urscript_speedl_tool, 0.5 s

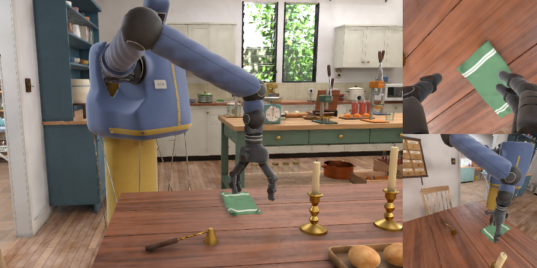R 184 390 1155, 1 100 -1, -79 1 61, 116, tips 0 -70 177, 15 68 178, -15 68 178. Camera 464, 0 16 99, 100 0 0

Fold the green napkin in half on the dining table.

speedl(in_tool([0.002, 0.033, 0.009, 0.00, 0.00, -0.02]), a=5)
rq_move(116)
set_thumb([0.000, 0.025, 0.000])
set_index([0.000, -0.042, 0.000])
set_middle([0.000, -0.040, 0.000])
